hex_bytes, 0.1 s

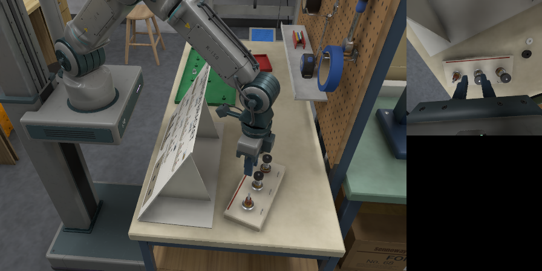R 113 615 574, 0 100 0, 44 0 90, 28. Base. Camera 1546, -1 66 75, 100 1 0

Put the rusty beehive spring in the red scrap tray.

7C574B806800800800BFC800800800
